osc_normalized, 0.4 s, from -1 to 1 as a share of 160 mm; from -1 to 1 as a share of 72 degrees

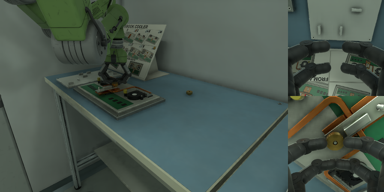R 315 48 36, -5 7 -100, -81 58 8, 20, tips 18 -19 130, 18 18 130, -18 6 130, -18 -7 130. L 463 317 106, 0 0 -100, -2 100 0, 15, tips 18 15 130, 18 -16 131, -18 -15 130, -18 15 130. Base. Camera -62 -585 283, 59 70 -39, 76 -65 -1

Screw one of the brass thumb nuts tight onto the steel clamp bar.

[0.000, 0.000, 0.000, 0.000, 0.000, 0.000, 0.93, 0.004, 0.062, -0.030, 0.000, -0.086, -0.051, 0.000, -0.079, -0.058, 0.000, 0.082, -0.057, 0.000, 0.000, 0.000, 0.000, 0.000, 0.000, 0.76, 0.000, 0.000, 0.000, 0.000, 0.000, 0.000, 0.000, 0.000, 0.000, 0.000, 0.000, 0.000, 0.000, 0.000, 0.000]
